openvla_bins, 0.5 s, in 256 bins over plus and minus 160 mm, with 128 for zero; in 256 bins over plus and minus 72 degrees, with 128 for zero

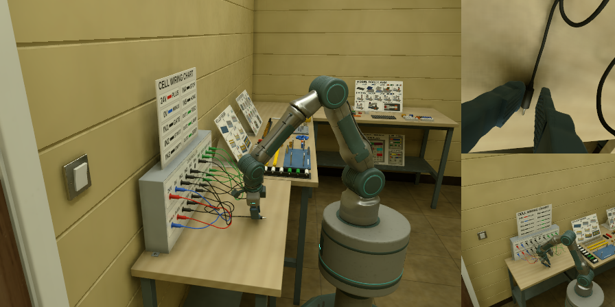R 102 232 1377, 12 74 66, 10 -67 73, 19. Base. Camera 716, 0 -94 -34

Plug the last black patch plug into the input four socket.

128 142 135 128 128 128 25 128 128 128
